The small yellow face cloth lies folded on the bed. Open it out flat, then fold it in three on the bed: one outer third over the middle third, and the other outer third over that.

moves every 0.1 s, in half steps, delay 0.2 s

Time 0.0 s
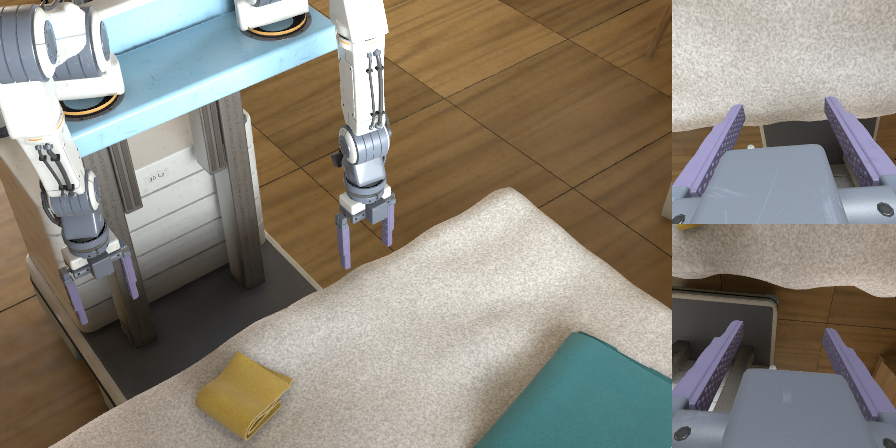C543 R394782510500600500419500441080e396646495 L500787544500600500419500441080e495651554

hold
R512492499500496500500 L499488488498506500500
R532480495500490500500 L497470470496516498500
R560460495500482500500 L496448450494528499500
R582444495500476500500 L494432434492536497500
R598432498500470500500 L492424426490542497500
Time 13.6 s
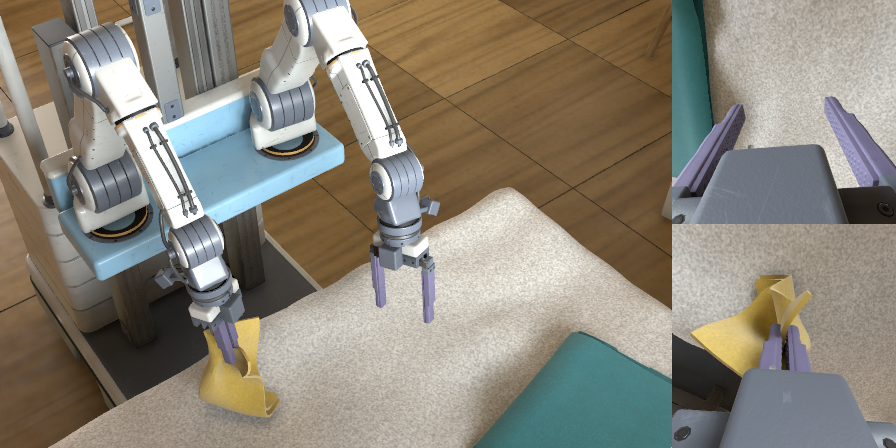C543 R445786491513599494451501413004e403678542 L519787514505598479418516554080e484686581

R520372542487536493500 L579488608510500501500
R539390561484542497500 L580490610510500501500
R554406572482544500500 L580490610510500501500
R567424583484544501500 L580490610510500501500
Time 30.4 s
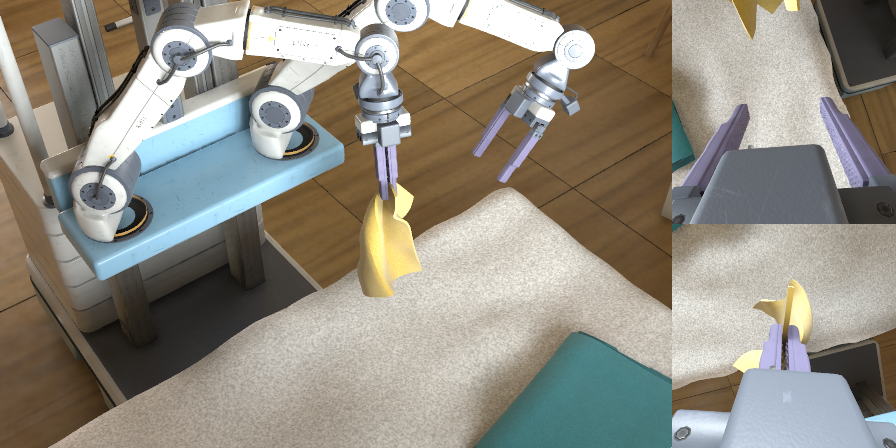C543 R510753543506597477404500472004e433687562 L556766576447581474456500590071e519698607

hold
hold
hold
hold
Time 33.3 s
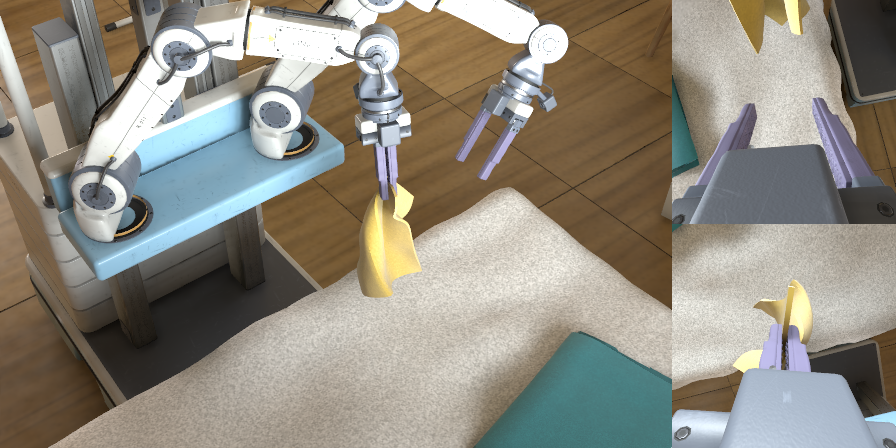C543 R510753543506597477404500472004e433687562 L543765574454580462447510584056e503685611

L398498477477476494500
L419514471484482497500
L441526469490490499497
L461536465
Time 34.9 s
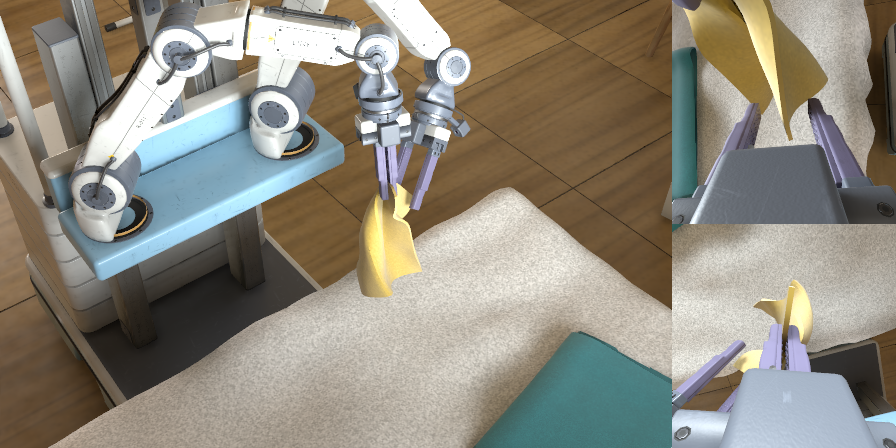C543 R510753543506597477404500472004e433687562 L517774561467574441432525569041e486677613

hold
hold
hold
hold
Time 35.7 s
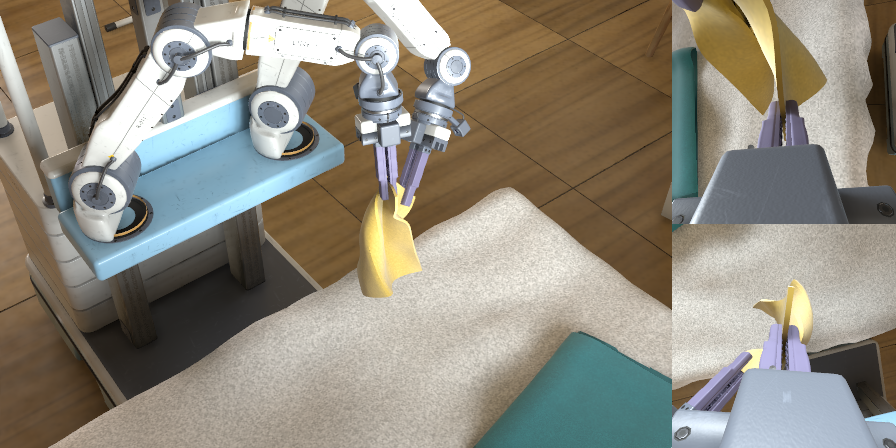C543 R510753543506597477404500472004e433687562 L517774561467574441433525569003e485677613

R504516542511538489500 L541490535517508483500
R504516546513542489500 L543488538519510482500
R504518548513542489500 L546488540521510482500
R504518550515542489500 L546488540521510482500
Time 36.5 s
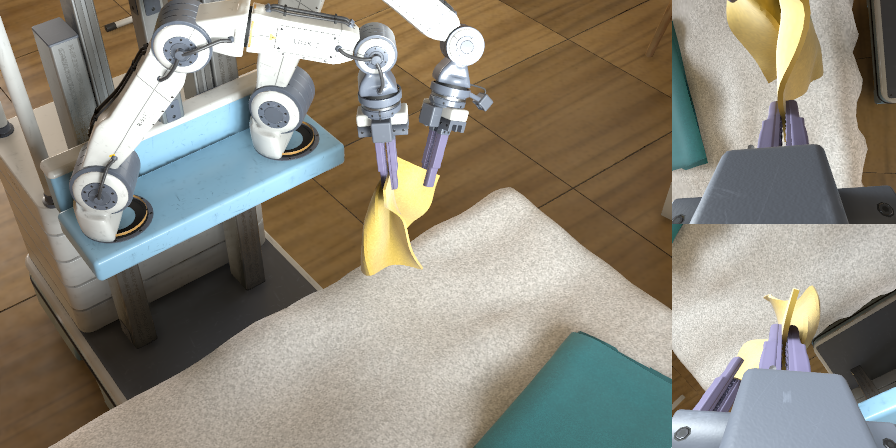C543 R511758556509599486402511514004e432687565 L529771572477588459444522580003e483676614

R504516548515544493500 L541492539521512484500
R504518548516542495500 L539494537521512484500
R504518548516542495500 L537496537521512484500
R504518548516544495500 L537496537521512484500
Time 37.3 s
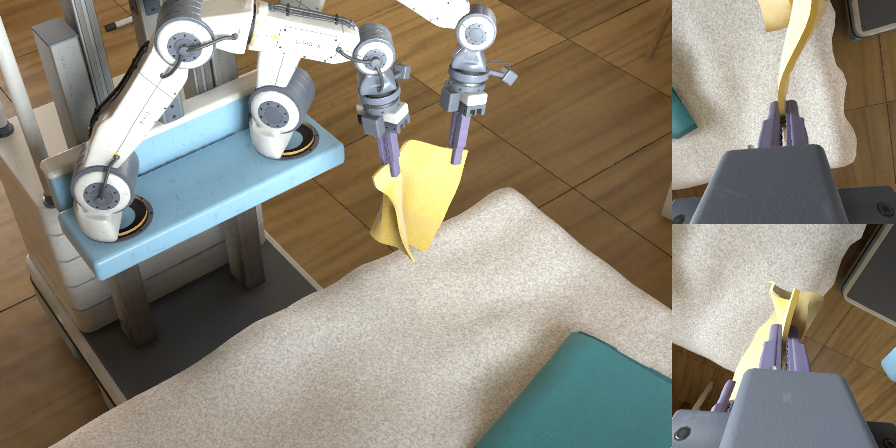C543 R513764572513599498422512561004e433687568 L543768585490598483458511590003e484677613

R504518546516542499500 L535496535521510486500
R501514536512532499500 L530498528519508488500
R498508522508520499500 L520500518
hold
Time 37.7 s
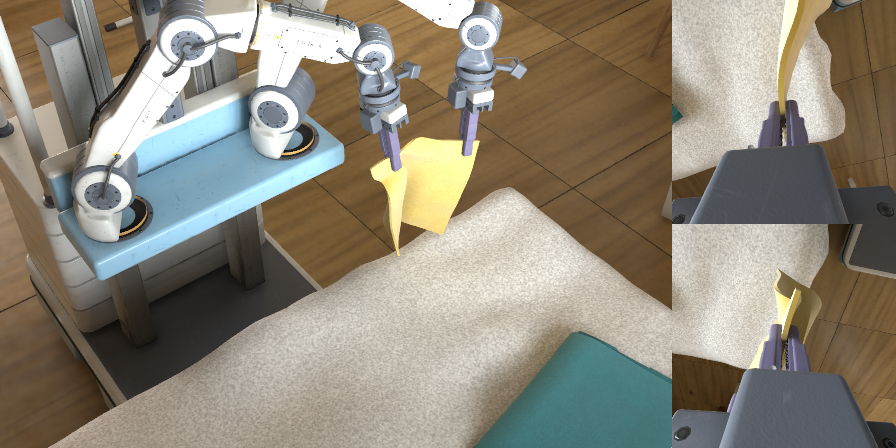C543 R514767580515599503440506579004e434688570 L548768591496600496464503593003e485677612

L504498504
hold
R498500498500500502500
hold
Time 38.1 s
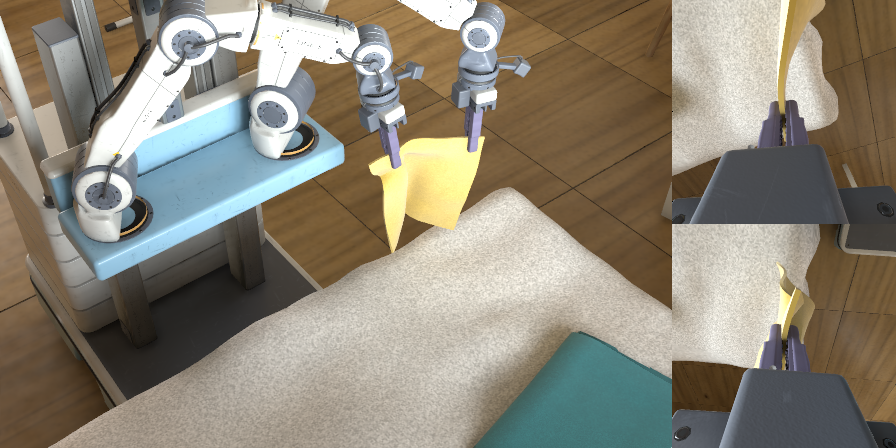C543 R514768582516599505445505583003e433688570 L550768592498600500465500594003e485677612

hold
hold
hold
hold
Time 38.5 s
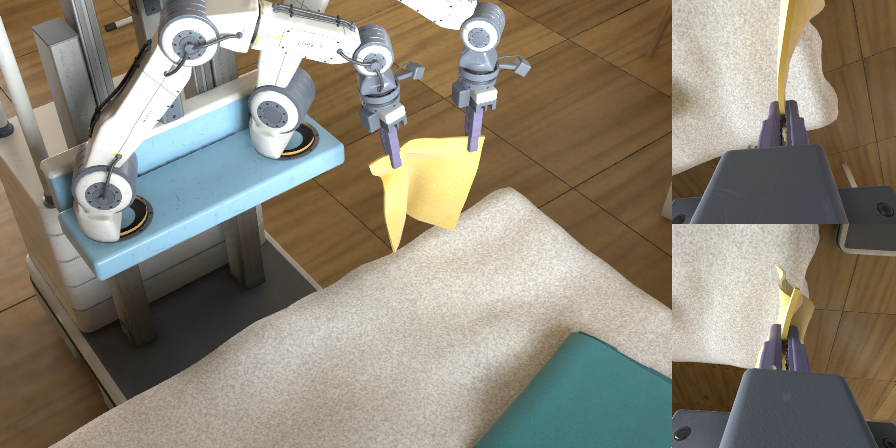C543 R514768582515599505445504583003e433688570 L550768592498600500465500594003e485677612

hold
hold
R502512480 L506514479
R511528459 L511528459
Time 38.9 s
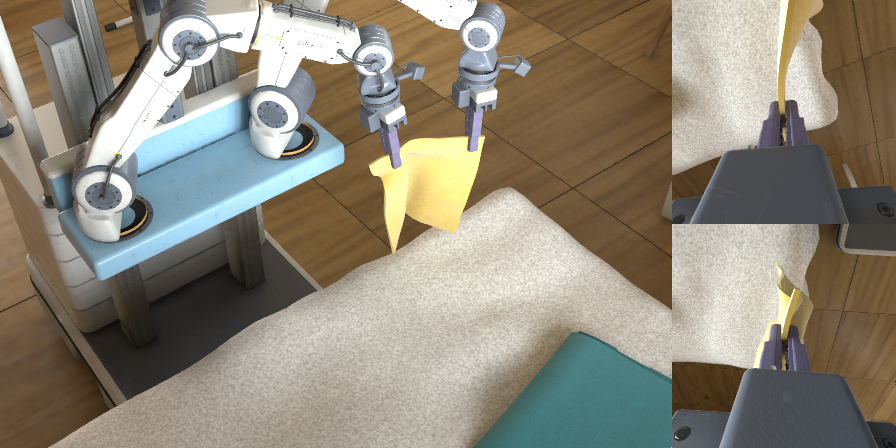C543 R514768582515599505445504583003e433688570 L550768592498600500465500594003e485677612

R516548434 L519548436
R521562420 L523562422
R523572414 L525574414
R523580412 L525580412
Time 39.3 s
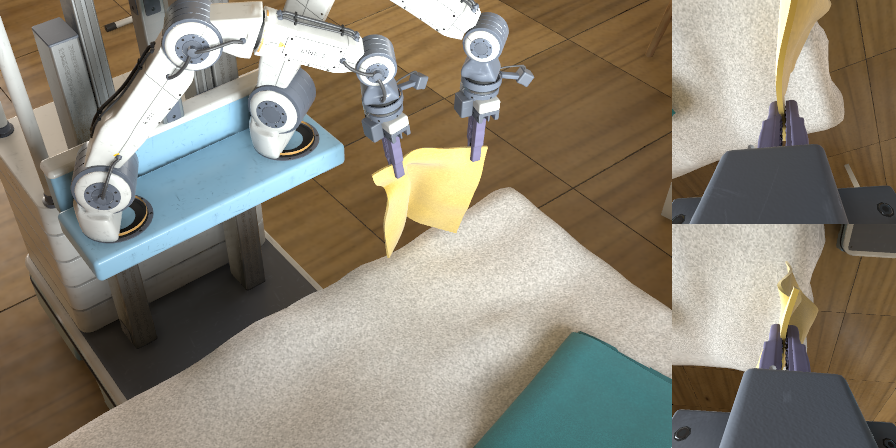C543 R516773575515599505445504583003e437690567 L551773586498600500465499594003e491679608

R523582412 L525582412
R522584410 L527584411
R522584410 L525584412
R522584410 L525584414
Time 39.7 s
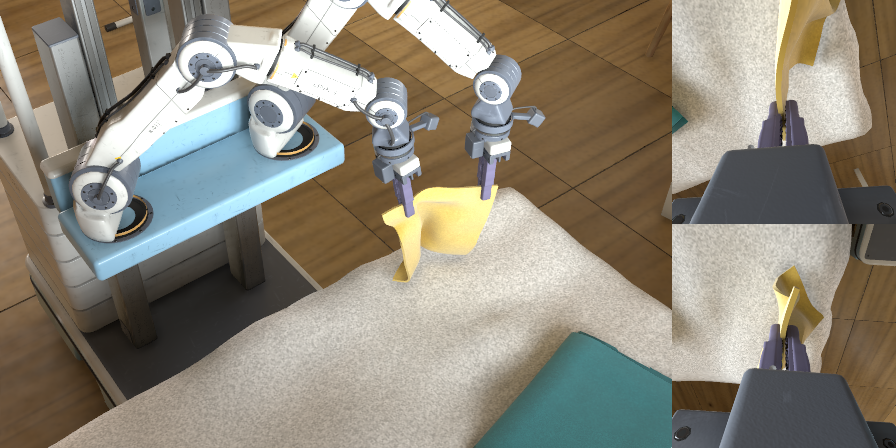C543 R520786561515599505445504583003e444696561 L556786571498600500465499594003e501686598

R522584410 L525584414
R522584410 L525584414
R522584410 L525584412
R522582410 L525582414
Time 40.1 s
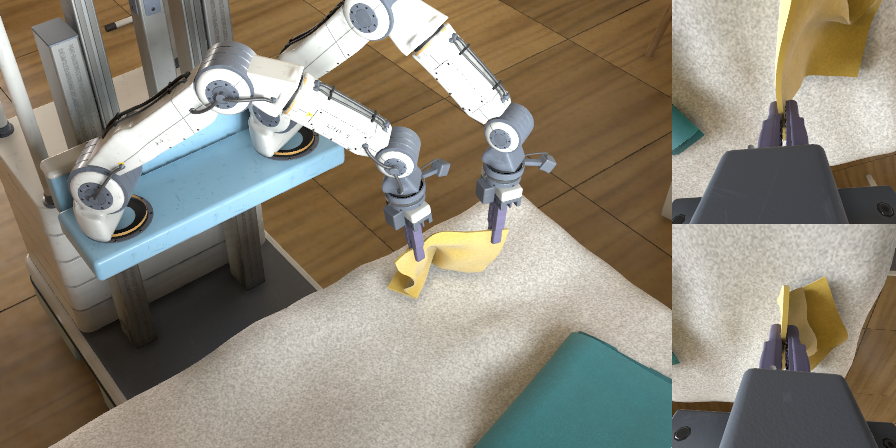C543 R525800547515599505445504583003e451705553 L560800557498600500465499594003e510697588

R521578412 L525578416
R521572416 L523570422
R518558426 L520556430
R515544439 L517542442
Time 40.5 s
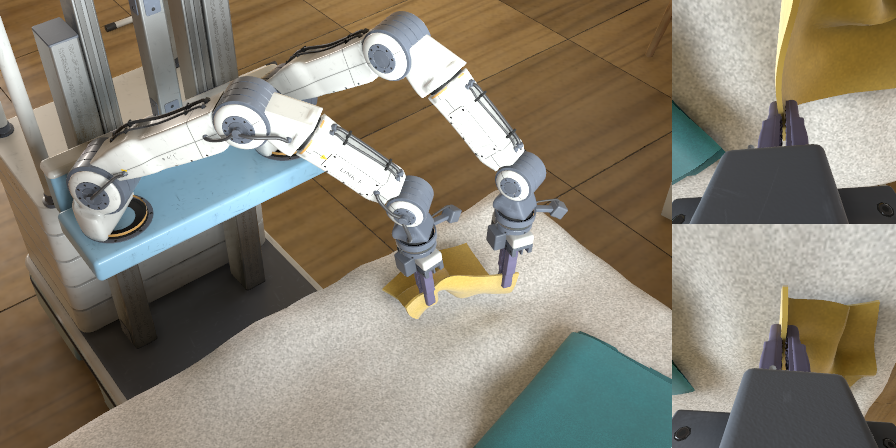C543 R529813532515599505445504583003e457717545 L564813542498600500465499594003e517710578

R509526459 L511524461
L506512481
hold
hold
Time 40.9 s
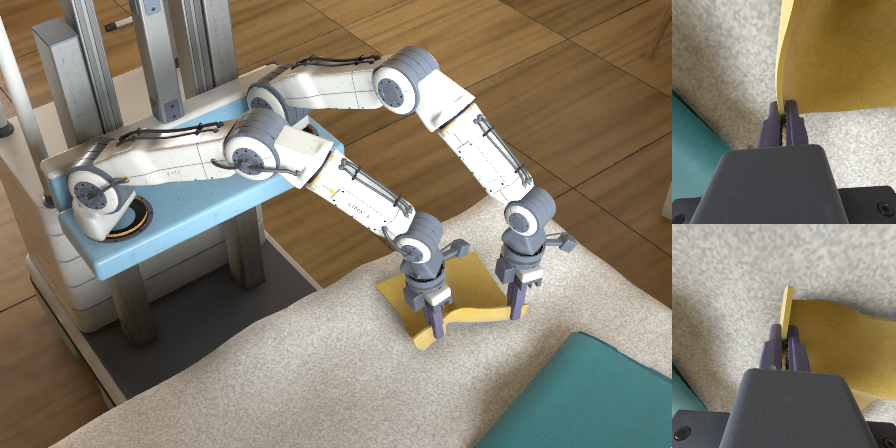C543 R531820523515599505445504583003e459724541 L566820533498600500465500594003e519718573

hold
hold
R499500494498498500525 L502500496500500500525
R501500488498498500540 L503498492500500500540
R503496486500498500540 L505496488500500500532
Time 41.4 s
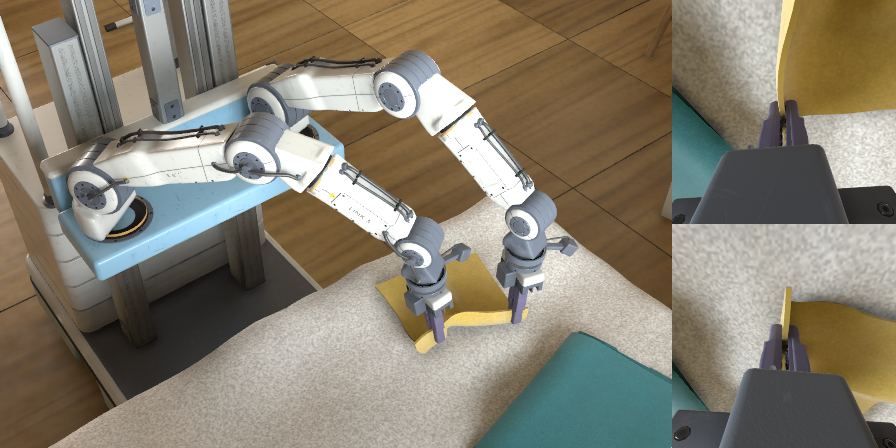C543 R531820523515599505445504583003e459724540 L567820533498600499465500594004e519718573

R503488486500498500521 L503488486500500502515
R503468490498490496500 L503470490497492510500
R500450496493482493506 L502450496492482521506
R498432504491474491500 L499432506488474527500
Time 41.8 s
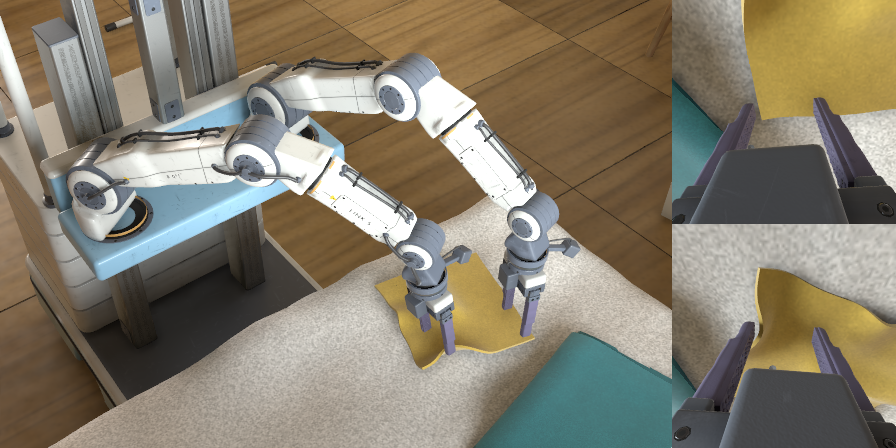C543 R532819521515599505444505583058e459724540 L567819531498600499465500594058e519719572

R495430512489468489500 L495430514488466529500
R497448512487446491500 L495446512498440524500
R497472508484420495500 L497472508508412519500
R500492504480402498500 L498490502517390515500
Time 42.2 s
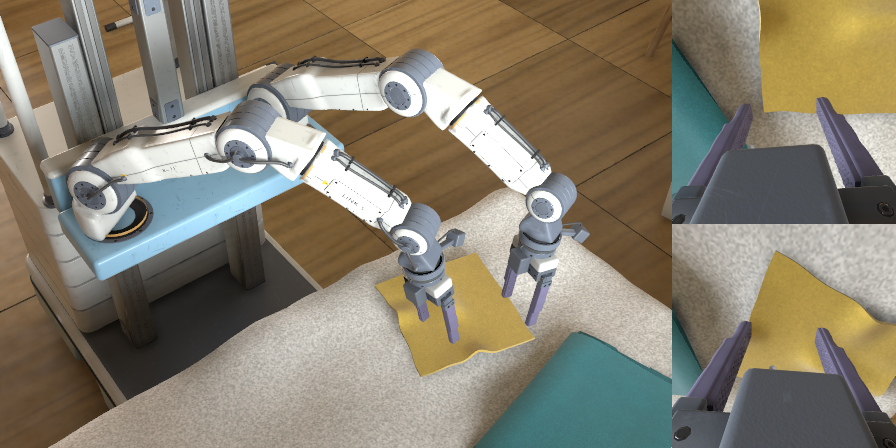C543 R531809521520598502432512573064e455714542 L567809532484598492451499587064e522718577

R500498502478394498500 L500498502521380512500
R500500500476392498500 L500500500523378512500
R500500500476390498500 L500500500525378512500
R500500500476390498500 L500500500525378512500
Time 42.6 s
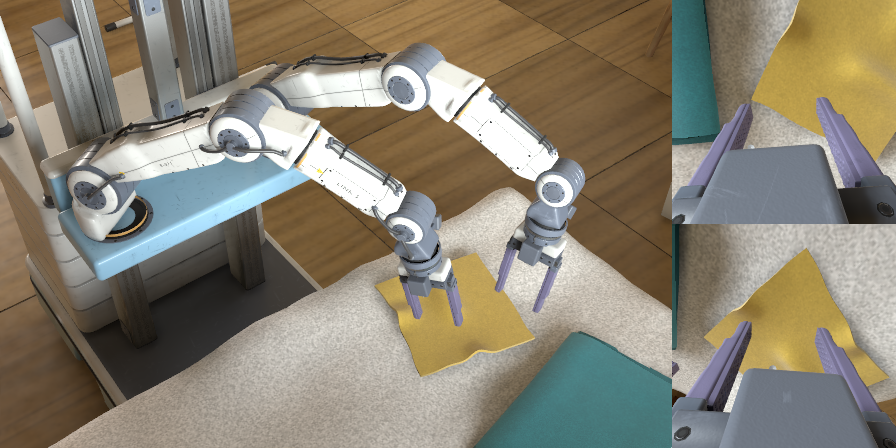C543 R531807522521598502405520525064e455714542 L567807533481598490410487542064e522718578

R500500500478390498500 L500500500525378512500
R500500500478392498500 L500500500523378512500
R500500500476392498500 L500500500523378512500
R500500500476392498500 L500500500523376512500
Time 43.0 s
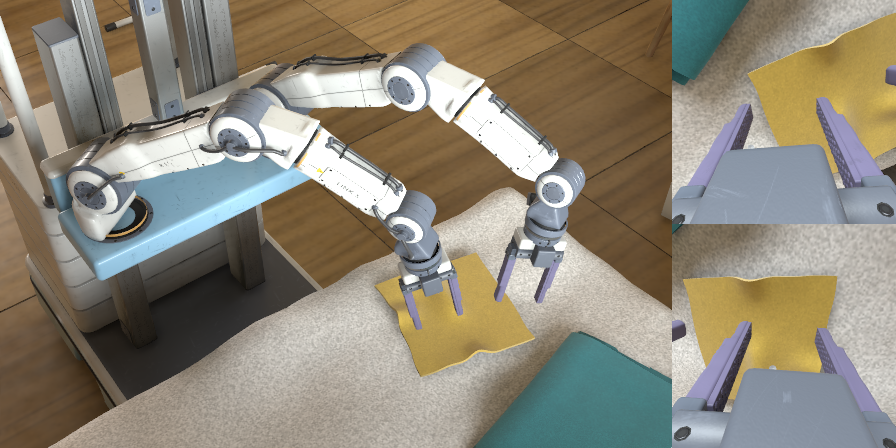C543 R531807522521598502410520462064e455714542 L567807533481598491406480472064e522718577

R496500504478394498503 L496500504523380512503
R488498529482410498500 L486500527519400510500
R477498558484428499505 L471498557515424509503
R468498591488442499500 L457498588510442505500
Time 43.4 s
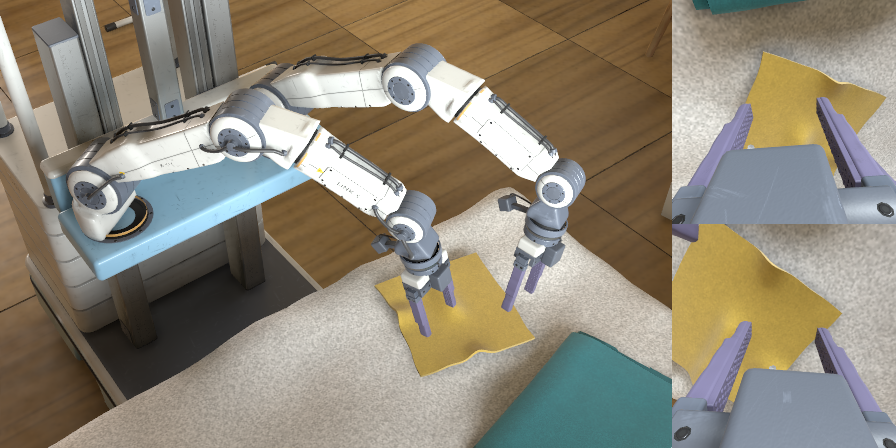C543 R531807522521598502449513415067e454713542 L567807533481598491448482416067e522717578

R459502608488448499503 L447502607510448505503
R454508618490450499500 L442508615510450505500
R454514622490452499503 L442512617510452505503
R456518618490452499500 L443518613510452505500
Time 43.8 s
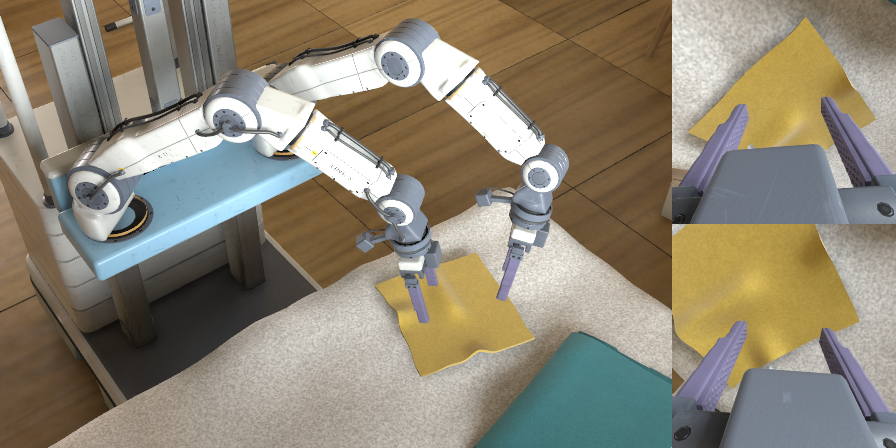C543 R526807537521598502482506402073e451705551 L560807547481598490482487403073e518704586

R459520608490452499500 L447520607510452505500
R465520589490452499500 L455520588510452505500
R472518569490454501500 L466516567508454505500
R484512544494468501500 L479512540506468503500
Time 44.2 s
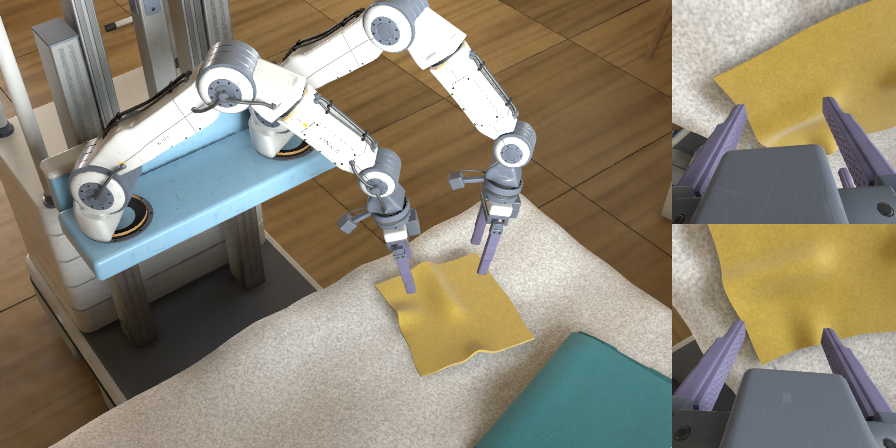C543 R518810556521598502510499401076e448701561 L551810566481598490510492401076e514696595

L490506521
R497502506500494500500
hold
hold
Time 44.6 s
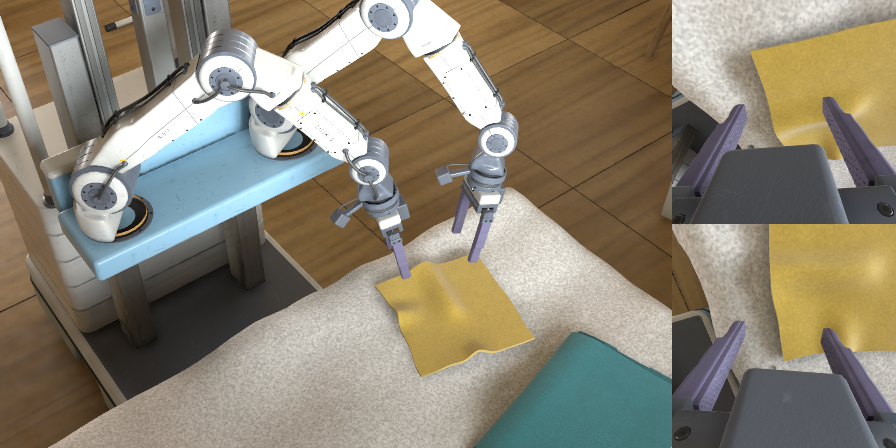C543 R516812563521598502527496404076e448700563 L547812572481598490528496404076e513695598

R500498500
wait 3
R500498500
hold
hold
R500518496506488501500 L499518510506496501500
R497538492512476505500 L500538518512490505500
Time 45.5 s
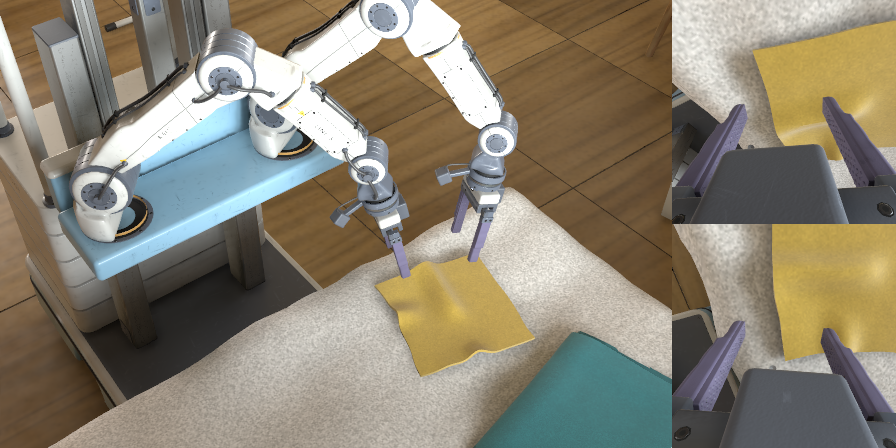C543 R516812563521598502528496404076e448700563 L547812572481598490527496404076e514695598

R495558488517466509500 L500558526519486506500
R493564491519464508500 L500564528521486506500
R495560492514474505500 L500560522
R496550496508484501500 L497550512
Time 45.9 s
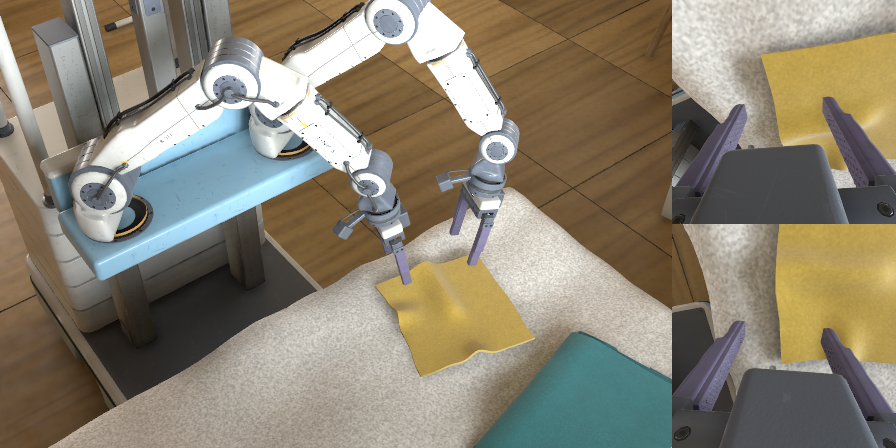C543 R515818562517598511540503408076e452706559 L547818575479598496532503405076e518700596

R498532498 L498532504504498500500
hold
hold
hold
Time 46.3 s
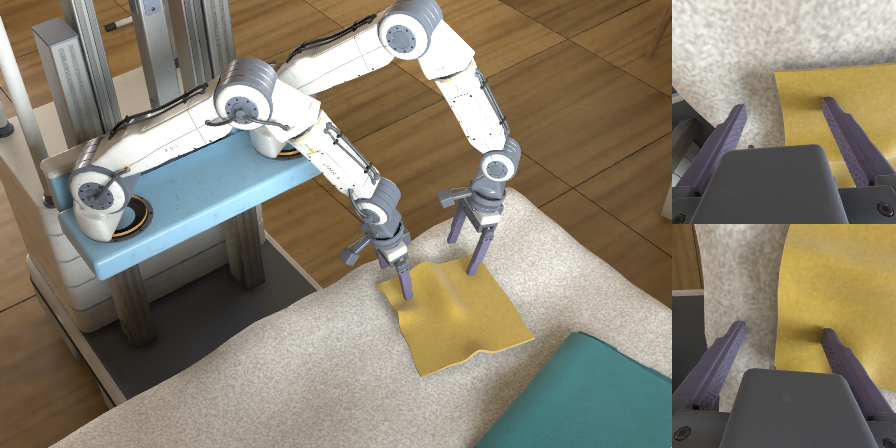C543 R515824562515597517549508413077e455709556 L547825577478598500535508407076e521704594

hold
hold
R503512510498506500500 L509506507502502502500
R506510520498512500500 L519506514
R511508531500518500500 L528506520502504502500
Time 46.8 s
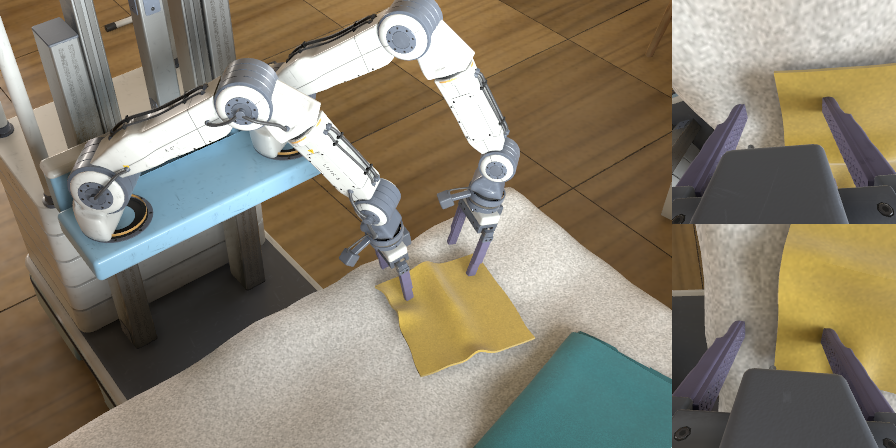C543 R515824562514597518549509413077e455709556 L547825577478598500535508407076e521704594

R513508539500520500500 L532506523502504502500
R514510541500520500500 L532506523502506502500
R509510539500518502500 L532506523504506500500
R509512539502518502500 L530506524504506500500
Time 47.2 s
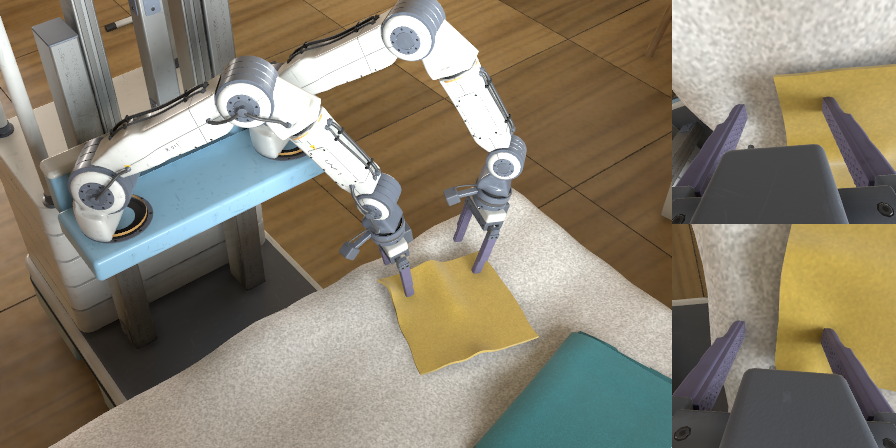C543 R517824565516597516541508409077e455710560 L551825580478598500533507406076e523706596

R507510538504518502500 L528504522
R503502530 L521494516
R498488518502508504500 L511480509502502500500
R504466502498504498500 L501458494496502496500
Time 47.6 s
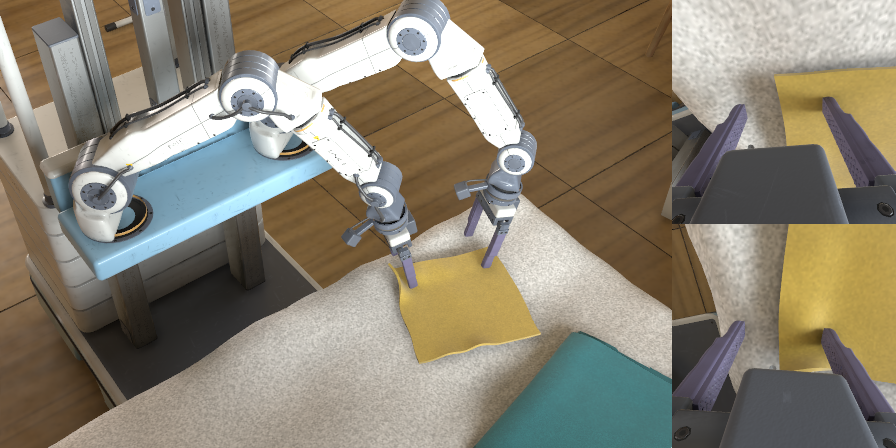C543 R519824571519597513532506405077e456710564 L556825583478598501530507405076e525707598

R517446489491502493500 L494440478489500491500
R526448480485500487500 L491448467485500487500
R528468478485500487500 L489468465485500487500
R521486484489500491500 L492488475489500491500
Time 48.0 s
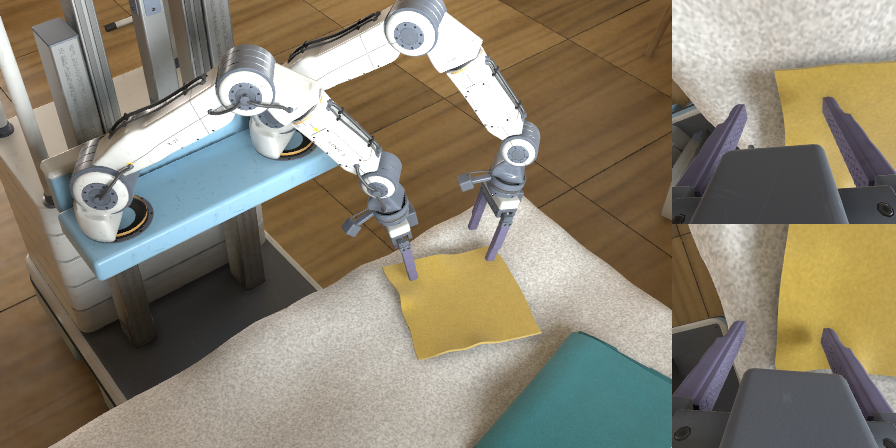C543 R521818571521597510530504405076e453706565 L557819582481598498529504405076e520701599

R511496491494500495500 L495494486494500495500
R506498497
hold
hold
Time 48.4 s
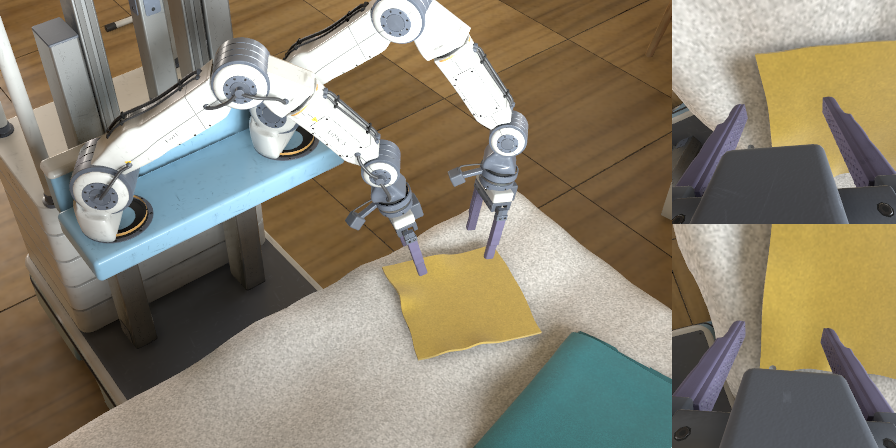C543 R524815568526597504530496405076e452705565 L555816578486599492529496404076e518698600

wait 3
R498502500
hold
hold
R500502500
hold
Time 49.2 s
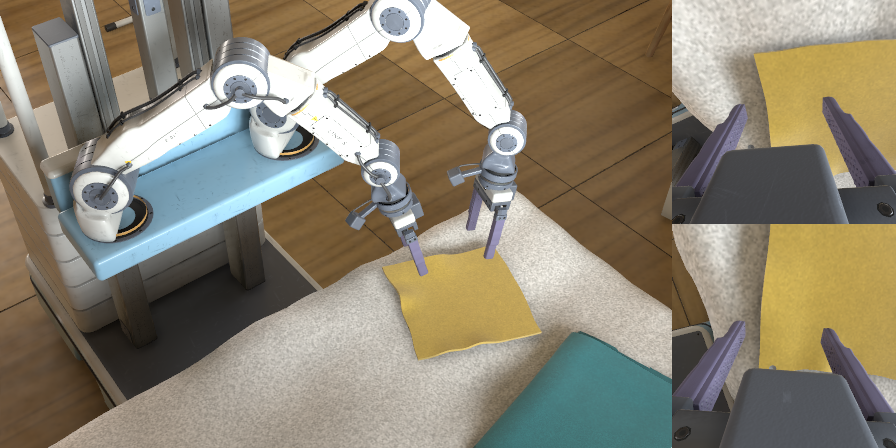C543 R524816568526597504530496405076e452705565 L555816578486599492529496405076e518698600

hold
hold
R500514498500502500500 L500516496500502500500
R502532498 L499534494
R502550498500504500500 L497550492500504500500
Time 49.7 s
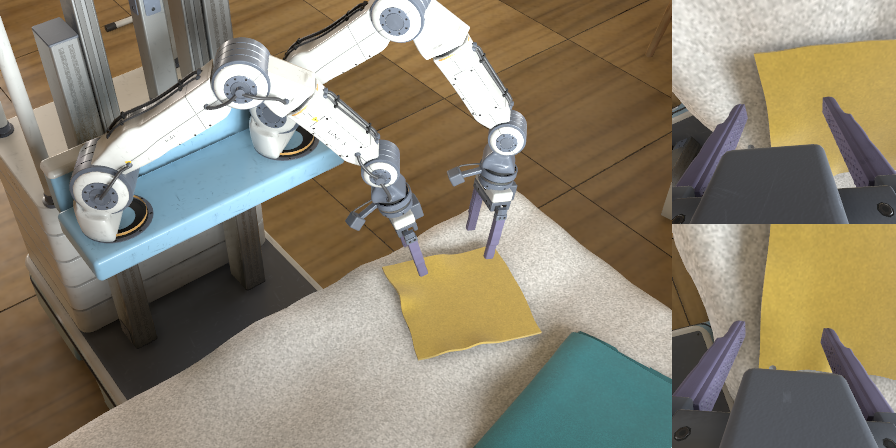C543 R524816568526597504530496405076e453706565 L555816578486599492529496404076e518698599

R502556498500504500500 L497556492
R500552498 L497550494
R500540498 L498542496
R500536498 L500526500
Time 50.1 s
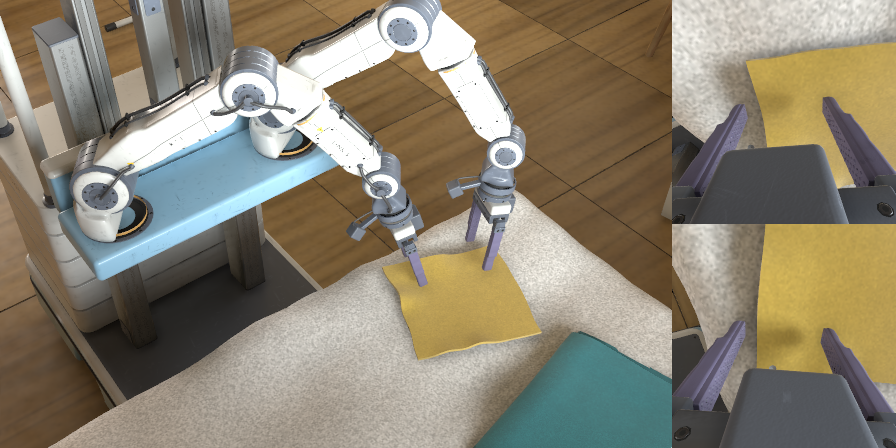C543 R524823568526597504528496404076e456710565 L555825577486599492528496404076e522704597

hold
hold
L500510500
hold
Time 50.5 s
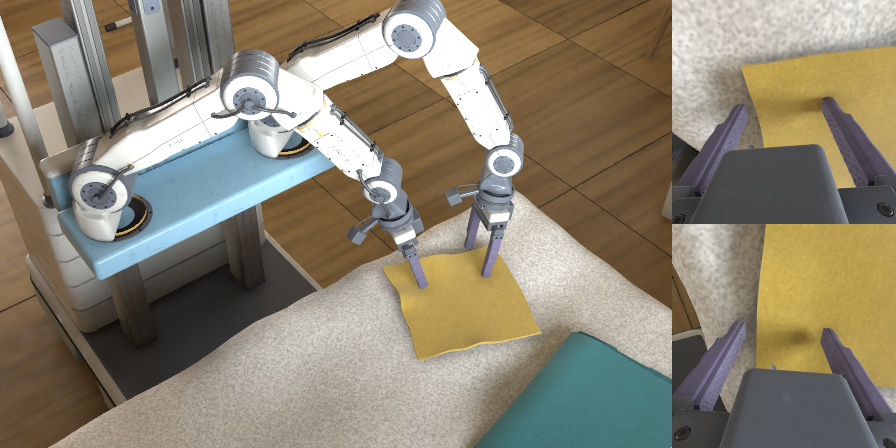C543 R524824568525596507528500404076e456711564 L555827577486599492528496404076e523705597

hold
R500528498500502500500
R500524498508502503500
R500520498517504507500
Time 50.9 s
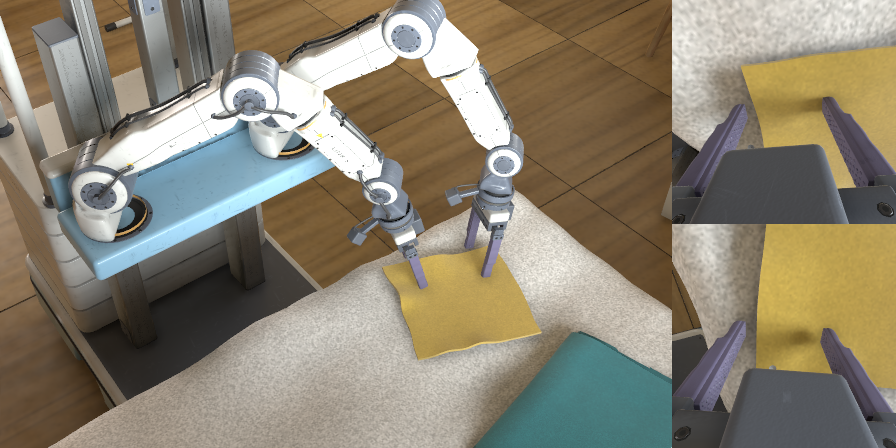C543 R524824568525596508529501404076e456711563 L555827577486599492528496404076e523705597

R500514498517502507500
R500512498512502503500
R498510500
hold
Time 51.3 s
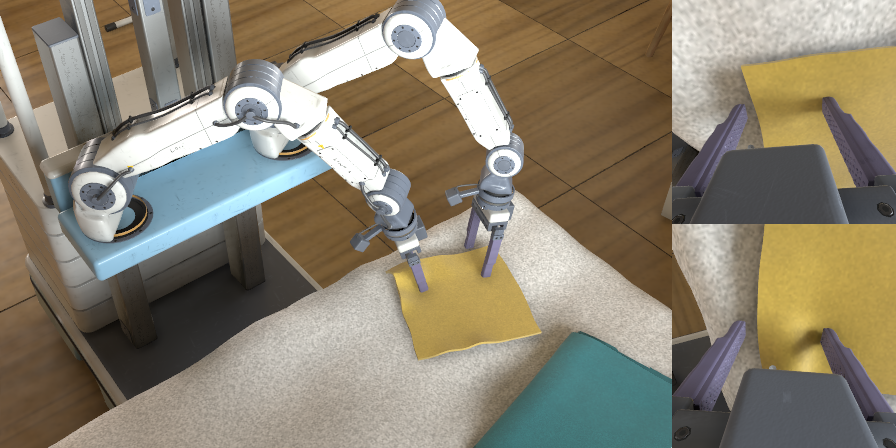C543 R525824568522596517527511404076e458713560 L555827577486599492528496404076e523705597

L500510502
hold
hold
R496490500 L502488500
R498468496 L503468494
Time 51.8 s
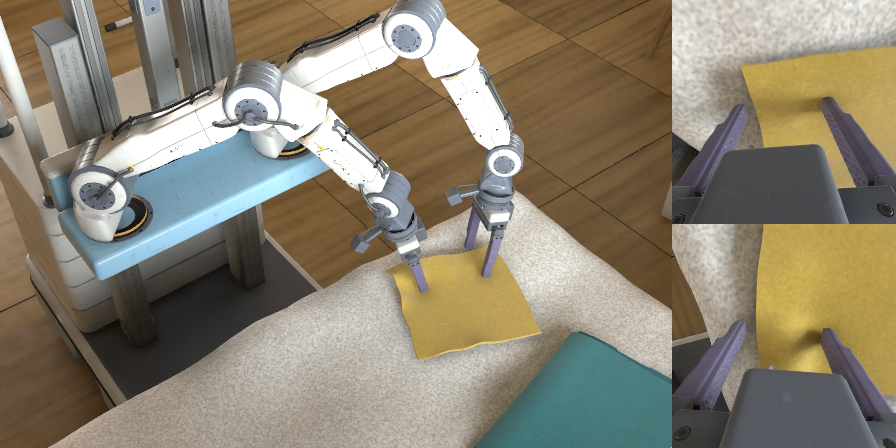C543 R525824568523596517527511404076e457713560 L555827577486599492528496404076e523705597

R502446480 L506444477
R512432457500500500500 L510432457502500500500
R520448426498500500500 L518446424504500502500
R528470399494500499500 L525466397506500501500
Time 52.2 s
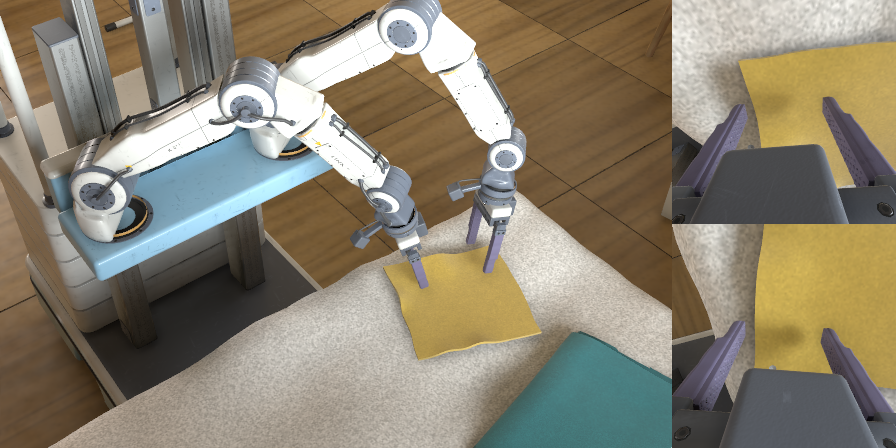C543 R525818565522596518527512405076e455709558 L556820574486599492528496404076e520701596

R532490381494500499500 L528484379506500501500
R533496375492500499500 L529490373506500501500
R533498373492500499500 L529490373506500501500
R532498377492500499500 L530492377506500501500
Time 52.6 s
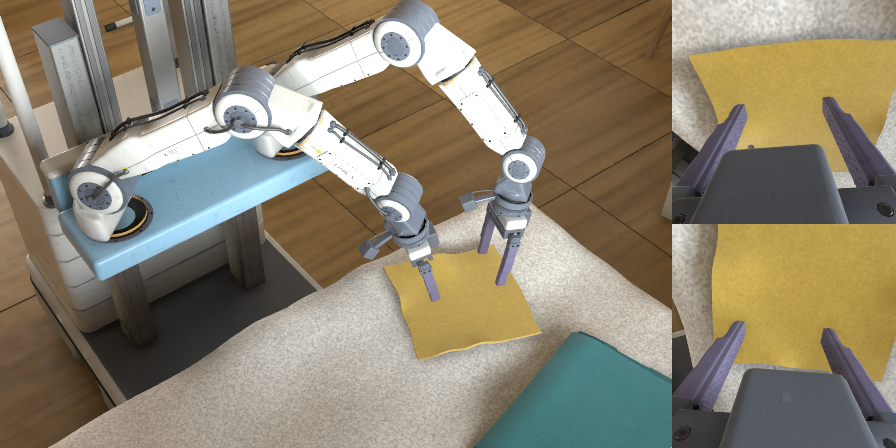C543 R530814547523596515527509404076e456712550 L560815555485599496528500404076e519706586

R527498391494500499500 L525492391504500502500
R523498414494500499500 L519496414504500502500
R514500447 L512496447
L506500473
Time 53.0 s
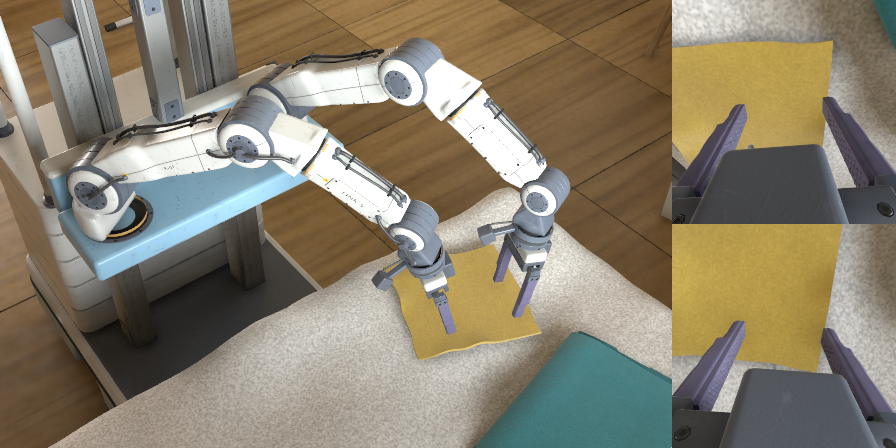C543 R535813528523597512528505404076e457719541 L565813537484599499528504404076e521718576

hold
R500500498
hold
L500500500
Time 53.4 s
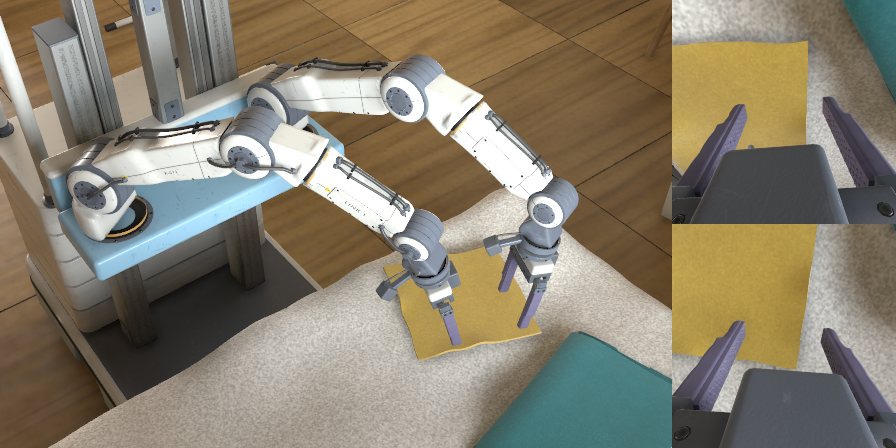C543 R536813525523597511528504404076e458721540 L565813533484599500527504404076e522721574

R498510502 L500510502
R494528504500502500500 L500528502500502500500
R491550509500504500500 L501548506500504500500
R489566509500506500500 L501564506500506500500
R491566509 L501564506
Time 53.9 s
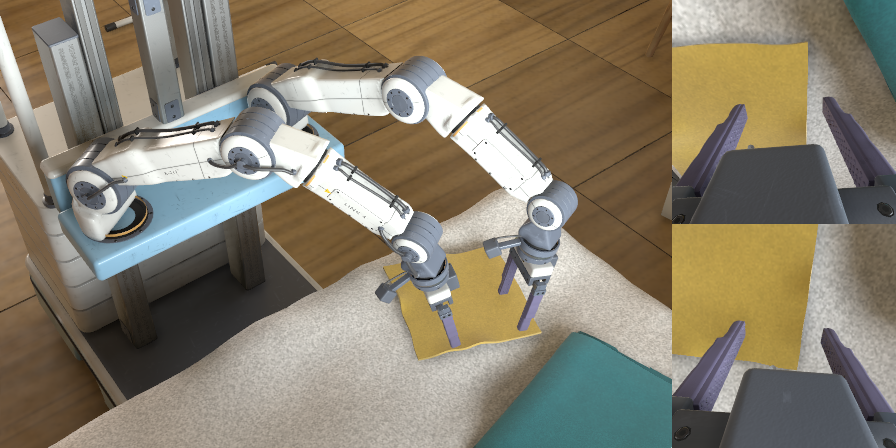C543 R535817525523597510527504404076e458722540 L565817534484599500527504404076e523723574

R494556504 L498556504
R496538502 L500538502
hold
hold
